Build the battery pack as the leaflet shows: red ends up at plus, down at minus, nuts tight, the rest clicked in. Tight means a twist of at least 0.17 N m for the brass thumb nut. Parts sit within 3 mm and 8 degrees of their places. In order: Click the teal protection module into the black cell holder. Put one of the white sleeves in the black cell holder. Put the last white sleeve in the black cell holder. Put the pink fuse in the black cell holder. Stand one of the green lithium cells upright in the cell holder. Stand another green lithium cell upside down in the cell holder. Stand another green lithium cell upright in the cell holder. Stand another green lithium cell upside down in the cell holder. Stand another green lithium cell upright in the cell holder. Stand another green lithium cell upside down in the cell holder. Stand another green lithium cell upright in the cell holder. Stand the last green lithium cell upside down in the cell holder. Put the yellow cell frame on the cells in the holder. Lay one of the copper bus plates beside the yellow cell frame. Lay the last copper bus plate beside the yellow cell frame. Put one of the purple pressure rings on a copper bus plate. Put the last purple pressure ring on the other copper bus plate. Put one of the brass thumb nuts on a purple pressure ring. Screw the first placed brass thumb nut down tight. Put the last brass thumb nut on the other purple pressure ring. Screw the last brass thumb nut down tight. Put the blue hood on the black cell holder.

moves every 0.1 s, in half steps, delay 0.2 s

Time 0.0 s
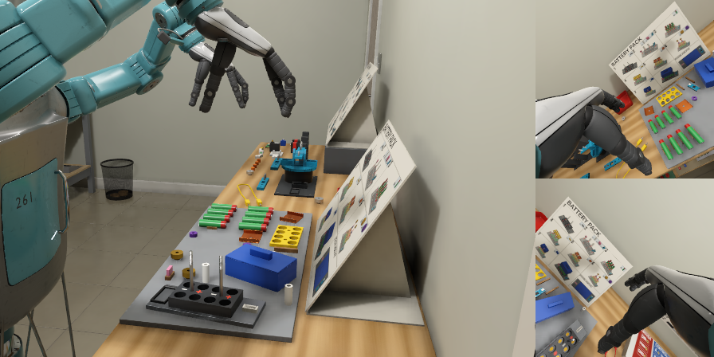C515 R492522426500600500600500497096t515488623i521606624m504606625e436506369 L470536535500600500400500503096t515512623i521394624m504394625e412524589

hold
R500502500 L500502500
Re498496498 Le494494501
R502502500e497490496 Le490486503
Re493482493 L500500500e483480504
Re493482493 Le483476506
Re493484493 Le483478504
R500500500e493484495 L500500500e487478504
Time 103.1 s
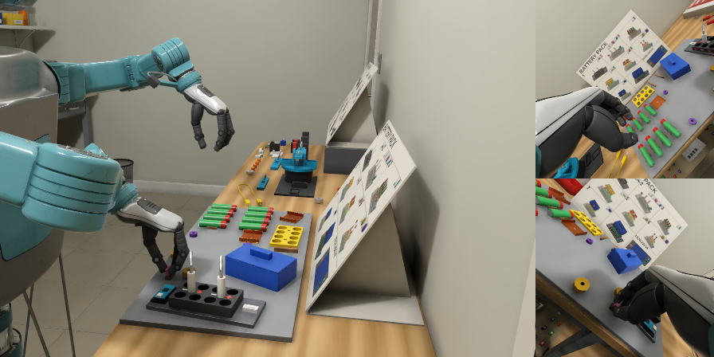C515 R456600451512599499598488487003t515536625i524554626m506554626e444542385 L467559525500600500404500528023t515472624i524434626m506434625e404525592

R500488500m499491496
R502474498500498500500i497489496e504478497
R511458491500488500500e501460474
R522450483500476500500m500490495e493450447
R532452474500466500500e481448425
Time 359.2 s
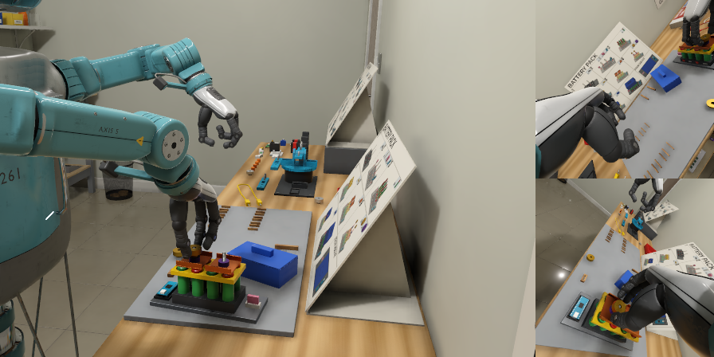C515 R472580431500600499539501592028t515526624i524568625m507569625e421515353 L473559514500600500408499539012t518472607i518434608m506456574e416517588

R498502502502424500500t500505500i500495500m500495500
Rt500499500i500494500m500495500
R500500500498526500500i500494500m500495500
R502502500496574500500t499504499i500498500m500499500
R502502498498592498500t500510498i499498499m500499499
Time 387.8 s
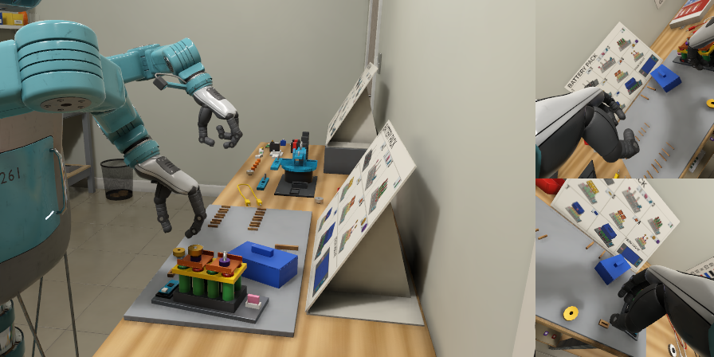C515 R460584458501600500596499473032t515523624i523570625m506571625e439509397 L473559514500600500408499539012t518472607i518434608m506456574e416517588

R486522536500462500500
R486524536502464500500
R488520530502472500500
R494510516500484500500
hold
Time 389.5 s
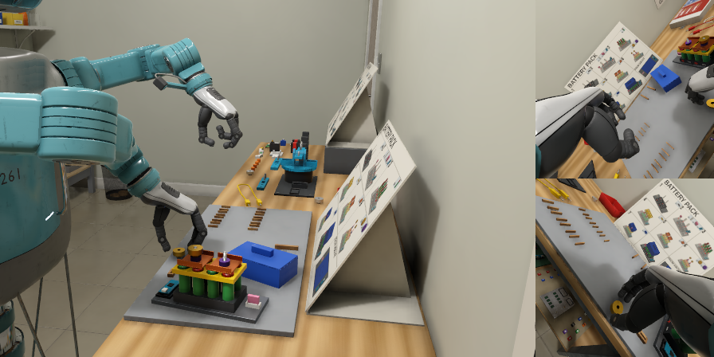C515 R457600473499600501599501512032t515523624i523570625m506571625e441527400 L473559514499600500408499539012t518472607i518434608m506456574e417517588

hold
R500500500
Rt500503500i500499500m500498500
Rt500505500i500497500m500496500
Rm500496500
Rt500504500i500497500m500496500
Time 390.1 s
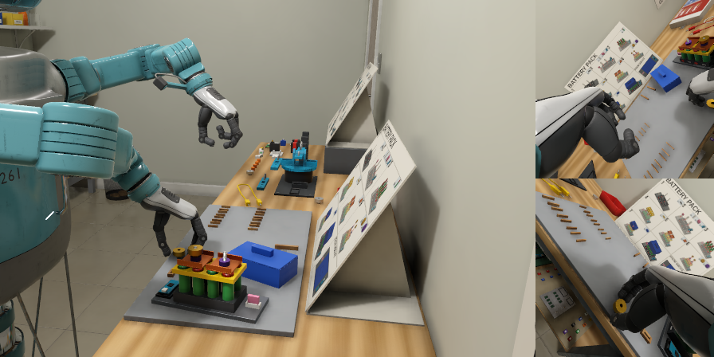C515 R457602473500600501599500512030t515524624i523570625m506570625e441532400 L473559514500600500408499539012t518472607i518434608m506456574e416517588

Rt500504500i500497500m500496500
Ri500497500m500496500
Rt500504500i500497500m500496500
Rt500499500i500496500m501500500
Rm500501500
Rt500503499i500501500m500498499
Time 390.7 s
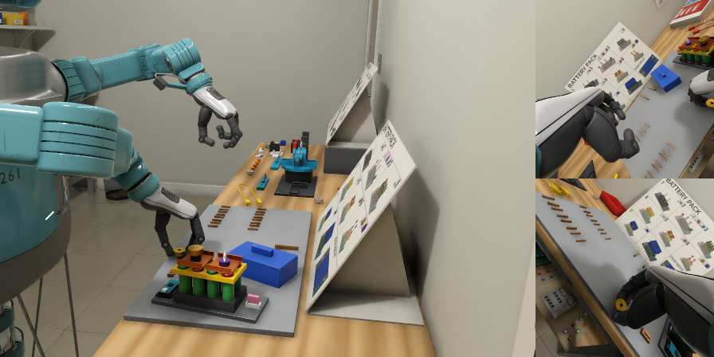C515 R457602473500600501599500512019t515529624i524565625m506564625e440532400 L473559514500600500408499539012t518472607i518434608m506456574e416517588

Rt501510498i500500499m500496499
Rm500495499
R500498500t501507499i500498500m500496499
R500488500t500507498i499496499m500495498
R502476496500498500500t500508498m500494498
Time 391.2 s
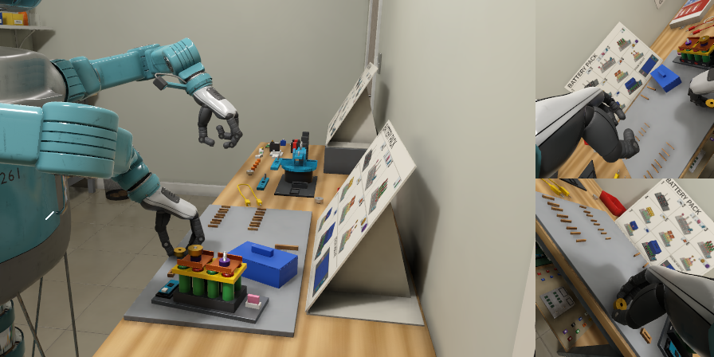C515 R457602473500600501599500512018t515531624i524565625m507564626e440532400 L473559514500600500408499539012t518472607i518434608m506456574e416517588

R512460482500490500500
R522452464500480500500
R531448448500472500500t500509498
R535452436500466500500
R539456435500462500500t501511497i500496499m499494497e473460408
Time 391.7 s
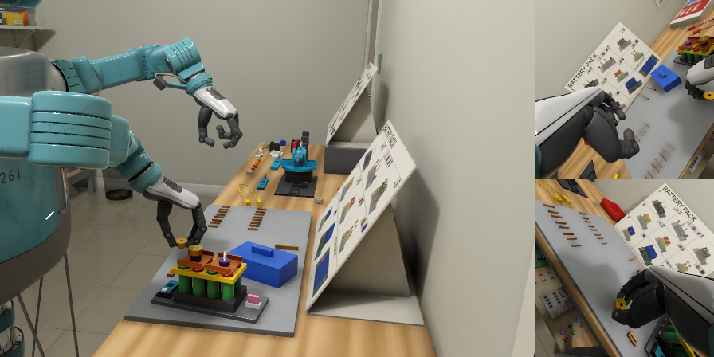C515 R459595469500600501598500519017t515531624i523564625m507563626e440526393 L473559514500600500408499539012t518472607i518434608m506456574e416517588

R541460435500462500500t501512496i499495499m499493497e467460414
R539464435500464502500
R539464433500464500500t501512497i499494499
R539466433500462500500
R539468433500462500500
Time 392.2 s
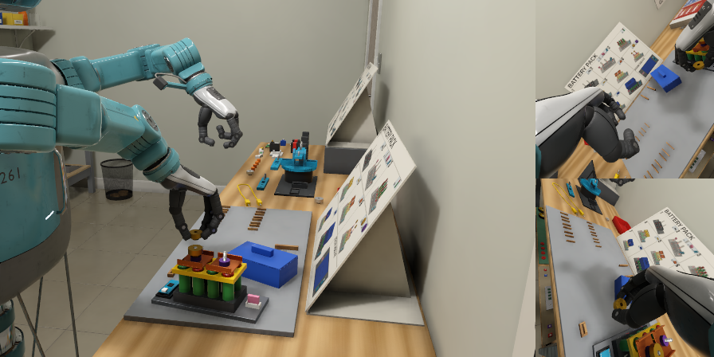C515 R469584453499600500587500550016t516532624i523564625m506563625e433516370 L473559514500600500408500539012t518472607i518434608m506456574e416517588

R541472435500464500500
R541476435500464500500
R539484437500464500500
R533494442500466500500
R518500466500478498500
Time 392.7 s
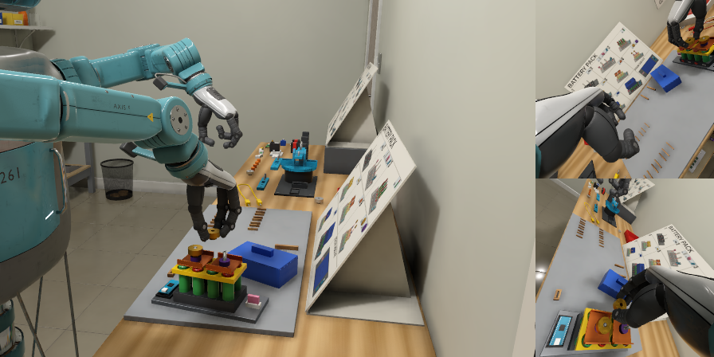C515 R479576435499600501566500575016t515531624i524563625m506563625e425514357 L473559514500600500408499539012t518472607i518434608m506456574e416517588

R506502488
hold
hold
hold
R500500500t500512496
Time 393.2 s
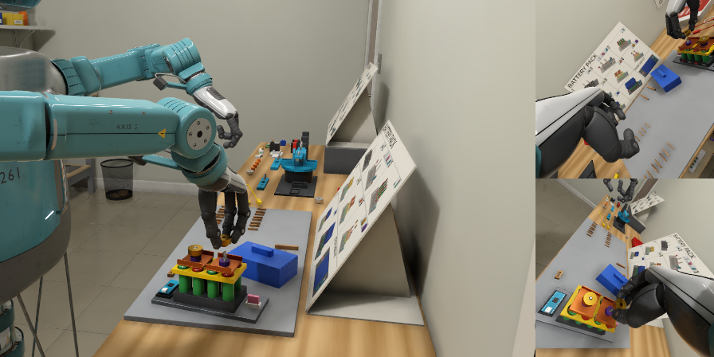C515 R484575427500600501553499584016t515531624i524563625m506563625e423518354 L473559514500600500408499539012t518472607i518434608m506456574e416517588

hold
hold
R502508500500500502500
R504514500500498504500
R504520500
R502520500
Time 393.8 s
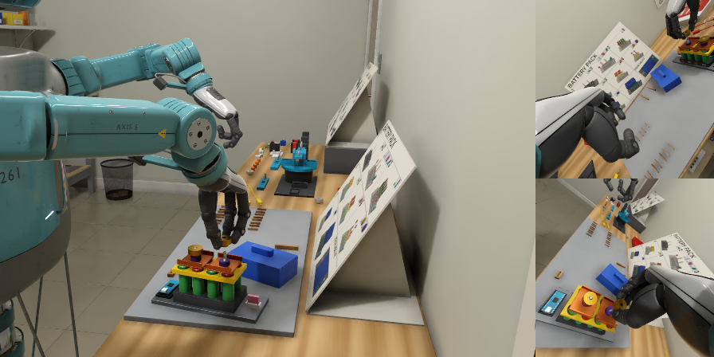C515 R484576427500600501553499585016t515532624i524563625m506563625e423519355 L473559514500600500408499539012t518472607i518434608m506456574e416517588

R500514500
hold
hold
hold
hold
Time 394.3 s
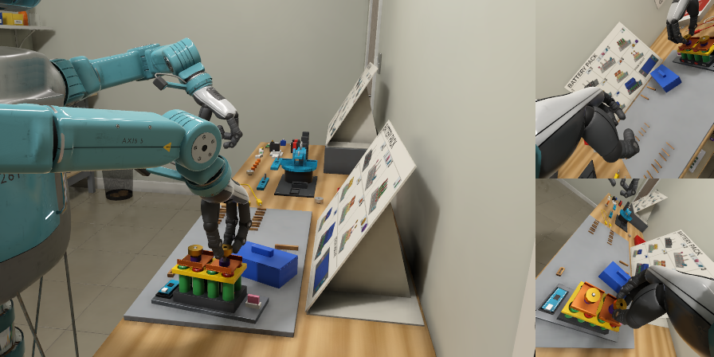C515 R484579427498600501553500585016t515532624i524563625m506563625e424521355 L473559514500600500408499539012t518472607i518434608m506456574e416517588

R500506500
R500512500500506500500
R500510500500530500500e496476498
R500502500500556500500
R498502498500570500500e496464502
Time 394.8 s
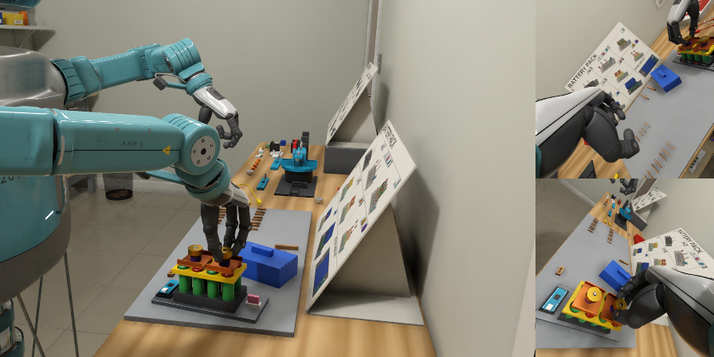C515 R484581427498600501556500583016t515531624i524563625m506562625e424521355 L473559514500600500408499539012t518472607i518434608m506456574e416517588

R498504500500576500500
R498504500500580500500
R500502500500588500500
R500502500500596500500
R500502500498600500500e539498563
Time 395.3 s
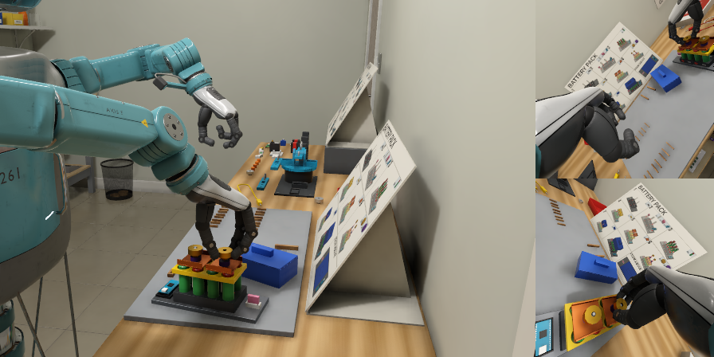C515 R484581428499600502595500532016t514532624i524563625m506562625e425514357 L473559514500600500408499539012t518472607i518434608m506456574e416517588

R500502500498602500500
R500502500498604500500t503512497i499494498e541502585
R500502500498604500500
R500502500498602500500e531514586
R500504502500600500500t502512497i499496499m500495499
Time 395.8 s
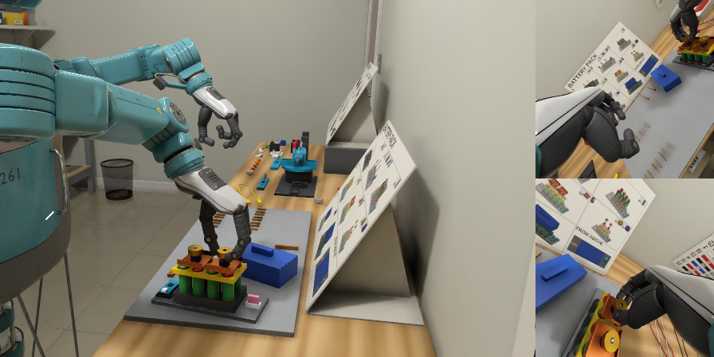C515 R484581428501600501584500445016t514531624i524562625m506562625e434514373 L473559514500600500408499539012t518472607i518434608m506456574e417517588

R500504502500572500500t501506499i499498500m500498500
R500504500498532500500t500499500i500501500m500501500
R500504500
Rt500498500i500502500m500502500
R500502500t500498500i500502500m500502500
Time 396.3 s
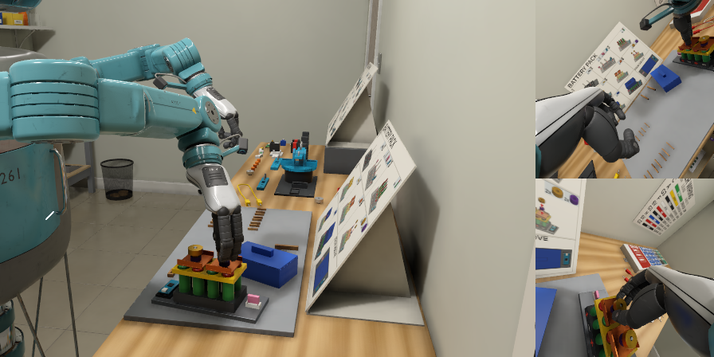C515 R484581428502600499538499407018t514529625i524563625m506563625e439518389 L473559514500600500408499539012t518472607i518434608m506456574e417517588

Rt500496500i500504500m500504500
hold
Rm500503500
Rt501499500
Ri500501500
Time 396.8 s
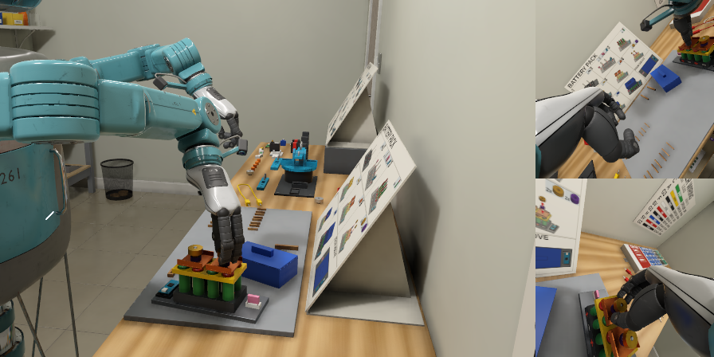C515 R484581428502600499538499408027t514525624i524568625m506568625e439518389 L473559514500600500408499539012t518472607i518434608m506456574e416517588

Rm500501500
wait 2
R500498500502454500500e490482464
R500496500502408502500
R498496498500388502500
R500498500500386502500e463484405
R500498500500384500500
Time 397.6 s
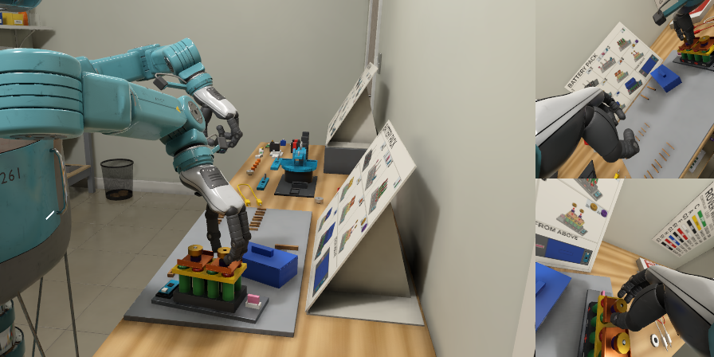C515 R484581428501600501565500424029t515525624i524569625m506569625e437515382 L473559514500600500408499539012t518472607i518434608m506456574e416517588

R500496500500386500500e453496411
R500496498502392500500
R500498500502400502500e465492450
R502500500500408502500
R502498500500418500500
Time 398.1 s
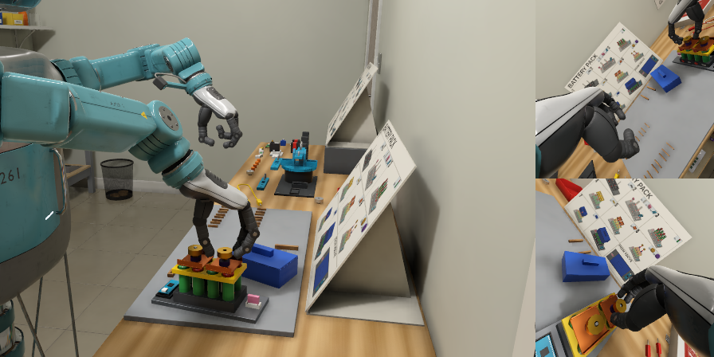C515 R484580428499600500597501524029t515525624i524569625m506569625e427514360 L473559514500600500408500539012t518472607i518434608m506456574e416517588

R502500498502424500500
R504500498502424500500
R504500500500422500500e510572502
R502500502500418500500t500502500m500499500e518590516
R500502500500408500500t500506500i500496500m500495500
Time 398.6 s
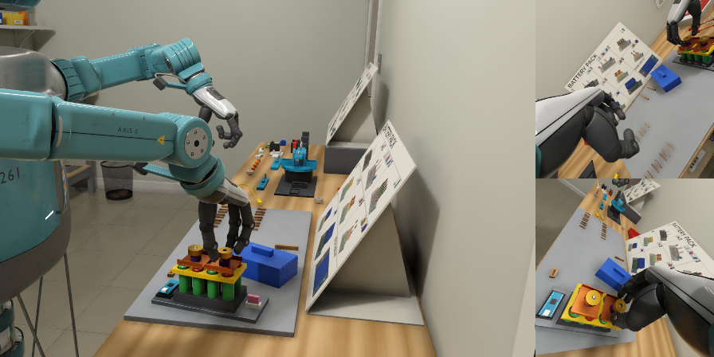C515 R484580428499600499557501582029t515525624i524569625m506569625e424517356 L473559514500600500408499539012t518472607i518434608m506456574e416517588

R500502500500396500500
R498500502502418500500t500505500i500496500m500495500
Rt500499500i500496500m500495500
R500502500498524498500t500500499i500496500m500495500
R502502500496576498500i500496500m501500500
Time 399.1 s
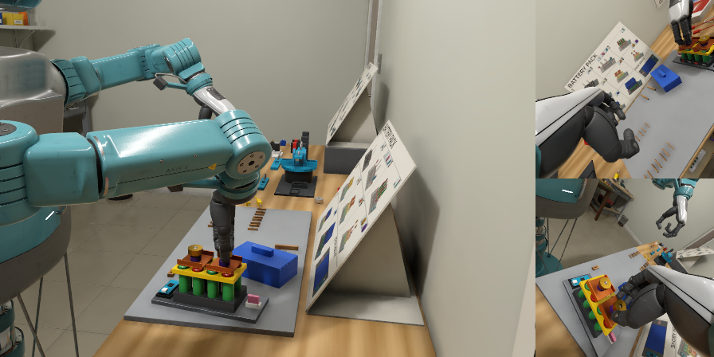C515 R484580428499600501486499599020t515528625i524564625m506563625e431532366 L473559514500600500408499539012t518472607i518434608m506456574e416517588

R500500498498596500500i500495500
R500500498500594500500t501504500i499499500m500497499e469462452
R502500498500588498500t501509498i499498499m499494498
R502500498500584498500t501513497i498496498m499491497
R500500498500582498500i499495498e494482494
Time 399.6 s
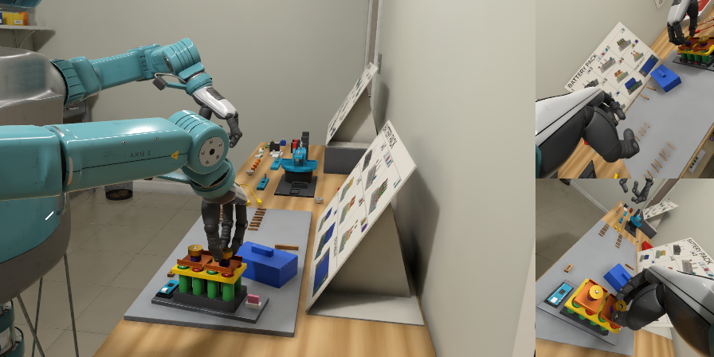C515 R484580428499600499549502587018t515529624i524561626m507563626e425528356 L473559514499600500408499539012t518472607i518434608m506456574e416517588

R500500498500584498500t500512497i499494498m500491497
R500500498500594498500
R500500498500602500500
R500500500500608500500e539494559
R500500500498612498500
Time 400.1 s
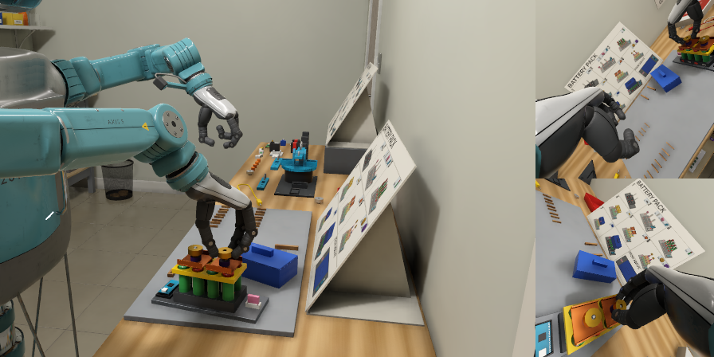C515 R484580428499600499596501527016t516530624i524561625m507563626e425523356 L473559514500600500408499539012t518472607i518434608m506456574e416517588

R500500498498614498500
R500500498500614500500e541508595
R498500498498614500500e535494598
R498500500498606500500t499509498i499496499m499494498e527474598
R498500500498572500500t500503499i500499499m500498499e513472566
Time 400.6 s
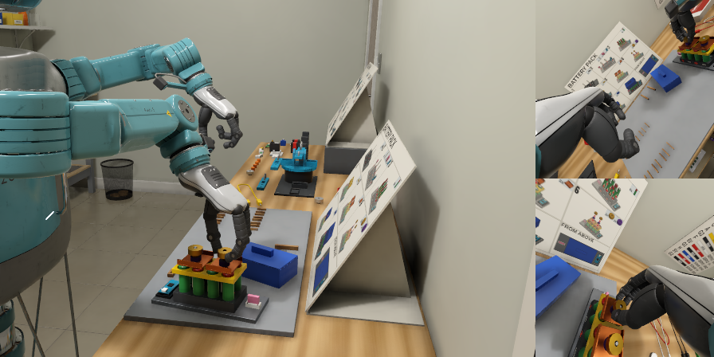C515 R485580428499600500574501432016t516530624i524560625m507562626e436524375 L473559514500600501408499539012t518472607i518434608m506456574e417517588

R498500500498526500500t500499500i500501500m500501500e504474530
R498498500500462500500i500501500m500501500e492468478
R500498500500412500500t500498500i500502500m500502500
R498498498502390500500t500497500i500502500m500502500
R498498498502386500500t499496500i500505500m500505500
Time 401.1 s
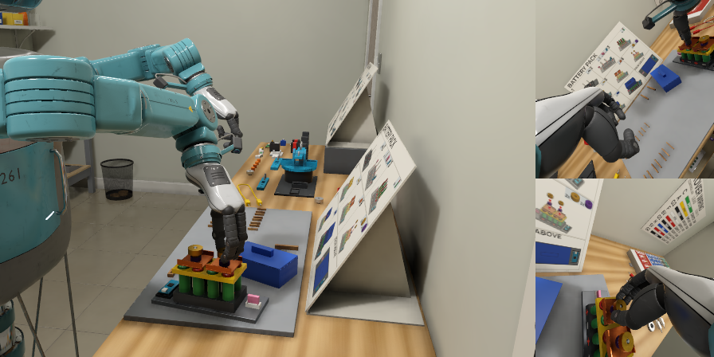C515 R484580428499600499557500418019t516528624i524562625m507564626e439517387 L473559514499600500408499539012t518472607i518434608m506456574e417517588

R500498500502384500500i500505500m500504499
R500498502500384500500t499499500
R500498500502390500500e457502427
R500498500502398502500t500501500
R502498498502406502500
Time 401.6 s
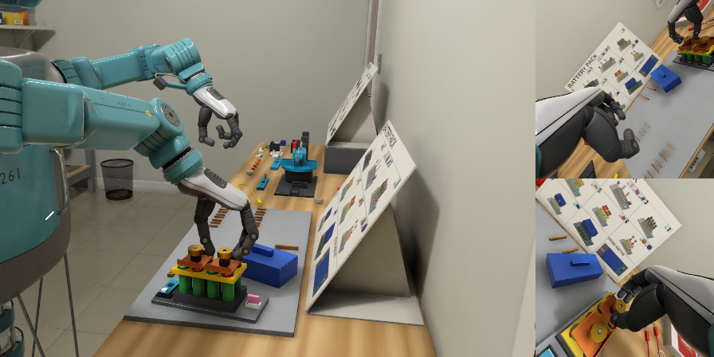C515 R484580428499600499600501506029t515524624i524568625m507569625e430516364 L473559514500600500408499539012t518472607i518434608m506456574e416517588

R502500500502414500500m500499500
R502500500502420500500
R502498500502422500500
R502500500502420500500e510556506
R502502500502418500500t500502500i500499500m500498500e518572520
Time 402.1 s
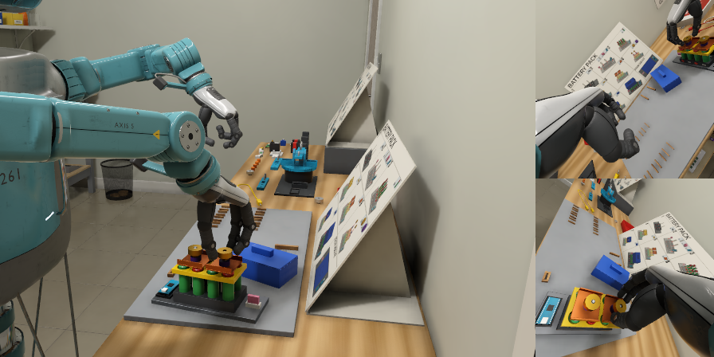C515 R484580428499600498566502575028t515525624i524568625m507568625e424518355 L473559514500600500408499539012t518472607i518434608m506456574e416517588

R500504500502408500500t500505500i500496500m500495500
R500502500502398500500t500505500m500495500
R500500502502424500500t500505500i499496500m500495500
Rt500499500i499495500m500495500
R500502500496528500500m500495500
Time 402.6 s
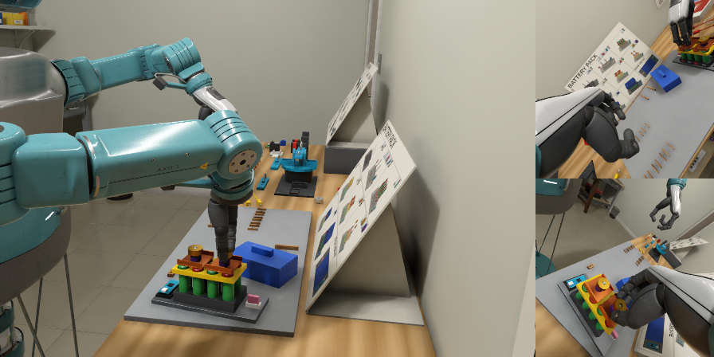C515 R484580428499600500492500600020t515529625i524565625m507564625e430532363 L473559514500600501408499539012t518472607i518434608m506456574e417517588

R500502498496578498500i500498500m500500499
R500502496498600498500t500508498m500498498e459470433
R500500498500596498500t501514497i500498499m499495498
R500500500500590498500t501516496i499495498m499492497
R500500500502586498500t501513497i499494498m499491497
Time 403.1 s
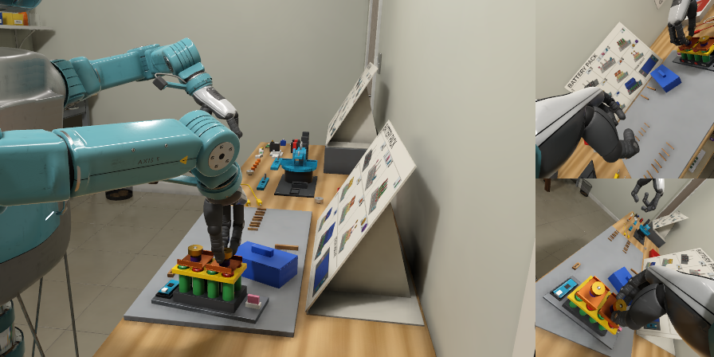C515 R484581428499600499537502593018t515529624i524562626m507563625e427530358 L473559514500600500408499539012t518472607i518434608m506456574e416517588

R500500500500582498500
R500500500500586500500
R500500500500594500500
R500500500500602498500
R502500500500610498500
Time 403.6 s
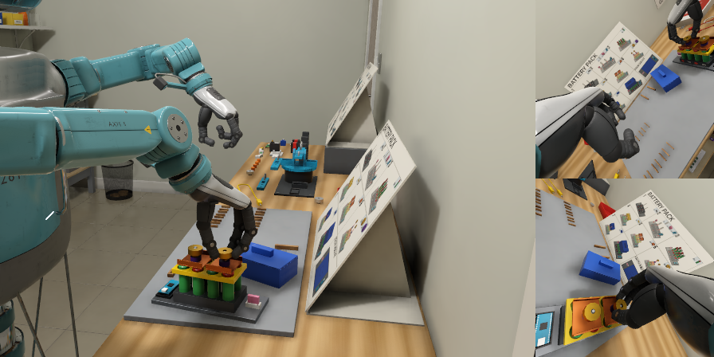C515 R484581428499600499591501540016t515530624i524561625m506562626e424522355 L473559514499600500408499539012t518472607i518434608m506456574e416517588

R502500500500614498500
R500500500500614498500e545504589
R500500498500614500500
R500500500498614500500e533492600
R498500500498602500500t500509498i499497499m500495498e523472592
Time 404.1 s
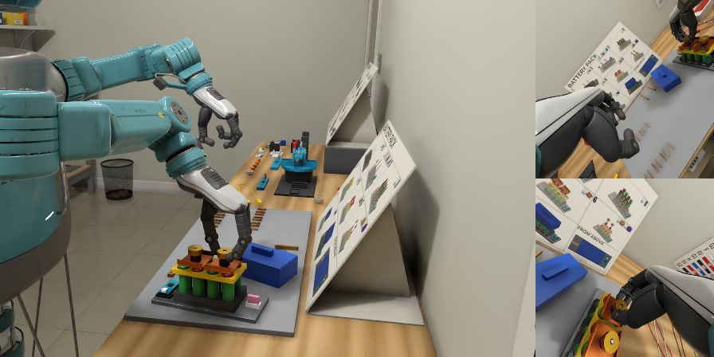C515 R484581428500600500584500446016t515530625i524561625m506562626e434523372 L473559514500600501408499539012t518472607i518434608m506456574e417517588

R498500500498564500500t500502500i500499500m500499500e511470560
R498500500500526500500t500499500i500501500m500501500
R500500500500506500500t500499500i500501500m500501500
R500500500t500498500i500502500m500502500
Rt500498500i500503500m500502500
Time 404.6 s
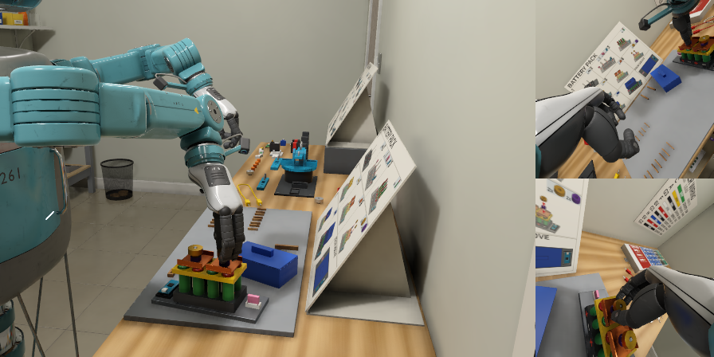C515 R484581428500600500539500408019t515529625i524562625m506563626e439520389 L473559514499600500408499539012t518472607i518434608m506456574e417517588

Rt500496500i500505500m500505500
Rt500498499m500504499
hold
hold
R500500500500468500500
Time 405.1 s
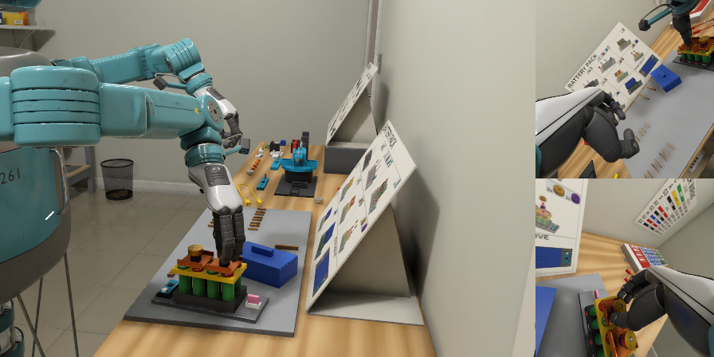C515 R484581428500600500538500408028t515525624i524568625m506568626e439520389 L473559514500600500408499539012t518472607i518434608m506456574e416517588

R500498500500422500500e485476442
R500496498500394500500
R498496498500386502500
R500498500502384502500e459490405
R500498500502384502500
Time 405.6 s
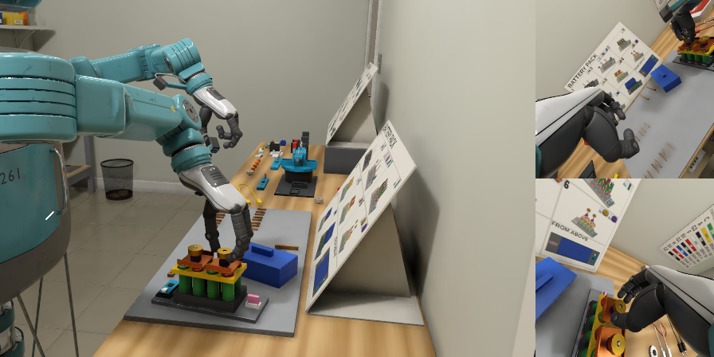C515 R484580428500600499582500442028t515525624i524568625m506569625e437516379 L473559514500600500408499539012t518472607i518434608m506456574e416517588

R500498500502386500500e453498419
R500500500502388500500
R500500500502398500500e471494460
R502500498502412500500
R504498498502422500500
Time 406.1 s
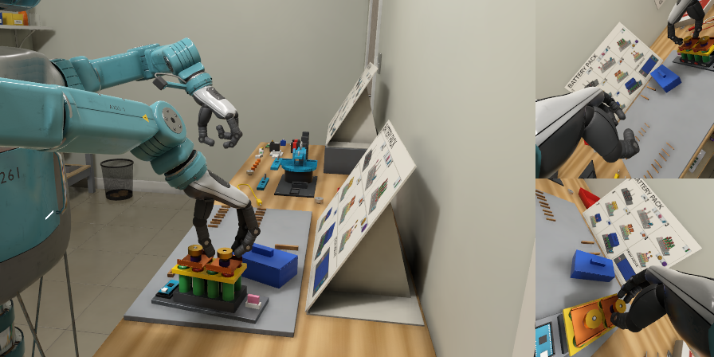C515 R484580428499600498592501539028t515525624i524568625m506569625e426515359 L473559514500600500408500539012t518472607i518434608m506456574e416517588

R504500500502424502500
R502500500502422502500e510566504
R500500500502420500500i500499500m500499500e518584516
R500504500502410500500t500504500i500495500m500495500
R500504500500396500500
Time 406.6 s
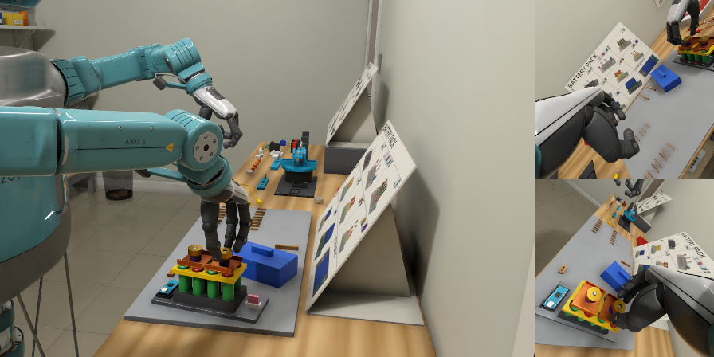C515 R484580428499600499543501590028t515525624i524568625m506569625e425522356 L473559514500600500408499539012t518472607i518434608m506456574e416517588

R500500502500418500500i500495500m500495500
Rt500503500i499500500m500495500
R500502498498524500500t500499500i500501500m500495500
R500502498498576500500t500501500i500499500m500499500
R500500498498596498500t501505499i500496499m500498498
